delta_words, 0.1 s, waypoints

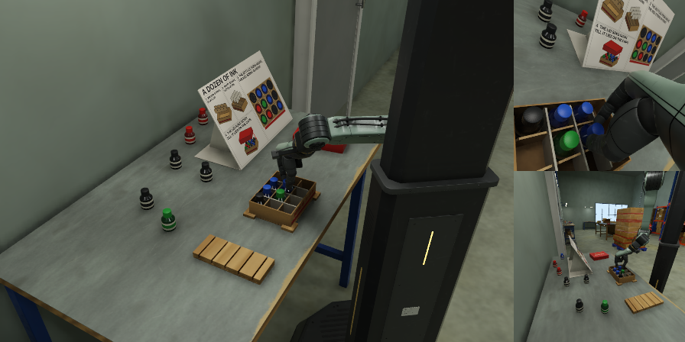R 80 764 1081, -1 100 1, -28 -1 96, 8, tips 20 37 148, 21 74 150, 8 54 76, -14 51 68. Base. Camera 842, -1 56 83, 100 1 0

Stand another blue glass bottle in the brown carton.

R down 7 tipaway 0 close 8t501515496i502485496m500500500r500500500 B500500500
